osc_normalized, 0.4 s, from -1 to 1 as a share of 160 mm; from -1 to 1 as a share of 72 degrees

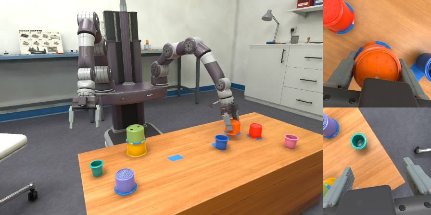R 443 -337 170, 47 -18 -87, -37 -93 0, 94. L 567 368 72, 33 11 -94, 34 -94 1, 74. Base. Camera 1261 -360 486, -86 40 -31, 42 90 -2

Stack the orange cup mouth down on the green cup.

[0.000, 0.000, 0.000, 0.000, 0.000, 0.000, -1.00, -0.003, 0.006, 0.238, 0.000, 0.000, 0.000, -0.40, 0.000, 0.000, 0.000]
